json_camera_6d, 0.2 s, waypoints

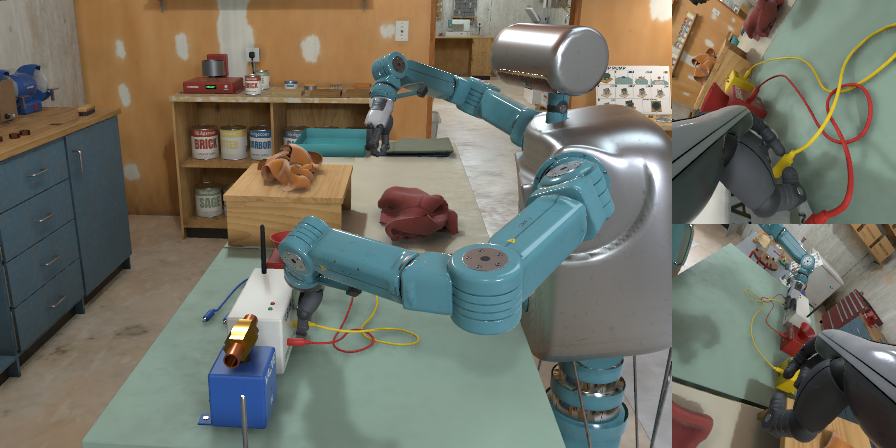R 103 -159 1584, 1 95 31, -41 29 -87, 12, tips 17 27 106, 18 66 108, 6 43 74. L -58 182 1164, -21 92 33, -10 32 -94, 10, tips 19 -29 106, 18 -64 108, 7 -44 65. Camera 570, 0 -95 -32
{"right": {"position": [0.103, -0.159, 1.584], "rotation": [0.913, 0.121, -0.390, -0.409, 0.286, -0.867], "gripper": 0.012, "thumb": [0.017, 0.027, 0.106], "index": [0.018, 0.066, 0.108], "middle": [0.006, 0.043, 0.074]}, "left": {"position": [-0.058, 0.182, 1.164], "rotation": [0.973, 0.229, -0.028, -0.101, 0.315, -0.944], "gripper": 0.010, "thumb": [0.019, -0.029, 0.106], "index": [0.018, -0.064, 0.108], "middle": [0.007, -0.044, 0.065]}}

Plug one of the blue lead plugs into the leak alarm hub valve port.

{"right": {"position": [0.102, -0.159, 1.583], "rotation": [0.913, 0.122, -0.390, -0.409, 0.285, -0.867], "gripper": 0.013, "thumb": [0.017, 0.027, 0.106], "index": [0.018, 0.066, 0.108], "middle": [0.006, 0.043, 0.074]}, "left": {"position": [-0.058, 0.182, 1.164], "rotation": [0.973, 0.229, -0.028, -0.101, 0.315, -0.944], "gripper": 0.013, "thumb": [0.017, -0.027, 0.106], "index": [0.017, -0.067, 0.108], "middle": [0.006, -0.043, 0.072]}}
